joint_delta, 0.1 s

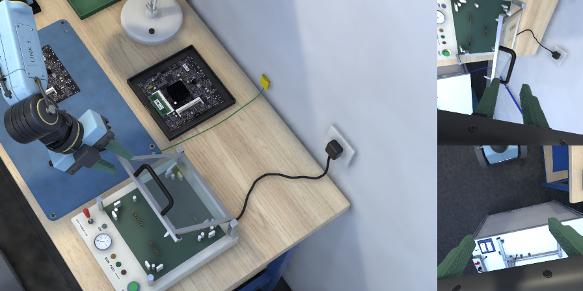R joints 124 3 -83 60 -63 113 -115, 421 9 557, 0 0 -100, 0 100 0, 110. L joints 20 120 -21 122 77 -70 23, 350 561 388, 34 51 -79, 1 84 54, 32. Torso joints 454. Camera 853 347 1577, -32 30 -90, 57 82 6

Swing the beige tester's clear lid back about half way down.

R500500500499500500500500 L501502505500506497498500
